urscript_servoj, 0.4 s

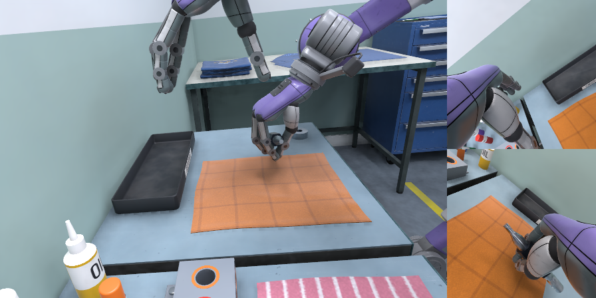R joints 80 25 -71 112 23 -89 69, 493 -1 853, 0 0 -100, 100 10 0, 0, tips 14 44 122, 22 50 124, 4 51 123, -12 52 119. L joints 94 34 -48 104 45 -98 48, 585 136 1031, 0 0 -100, -100 0 0, 96, tips 15 12 123, 21 -106 124, 4 -106 125, -13 -107 122. Torso joints 413. Base. Camera 564 499 1096, 5 -91 -41, -100 -2 -9
servoj([1.3889, 0.4390, -1.2466, 1.9601, 0.4049, -1.5610, 1.1972]) # right
rq_move(255) # right
set_thumb([0.014, 0.044, 0.122]) # right
set_index([0.022, 0.050, 0.124]) # right
set_middle([0.004, 0.051, 0.123]) # right
set_ring([-0.012, 0.052, 0.119]) # right
servoj([1.6464, 0.5989, -0.8463, 1.8103, 0.7776, -1.7044, 0.8343]) # left
rq_move(0) # left
set_thumb([0.015, 0.012, 0.123]) # left
set_index([0.021, -0.106, 0.124]) # left
set_middle([0.004, -0.106, 0.125]) # left
set_ring([-0.013, -0.107, 0.122]) # left
set_torso([0.413])
set_base([0.000, 0.000, 0.0000])

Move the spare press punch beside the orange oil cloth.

servoj([1.3617, 0.3335, -1.2855, 1.9178, 0.3304, -1.6257, 1.2630]) # right
set_thumb([0.018, 0.063, 0.114]) # right
set_index([0.019, 0.033, 0.116]) # right
set_middle([0.004, 0.048, 0.121]) # right
set_ring([-0.012, 0.049, 0.118]) # right
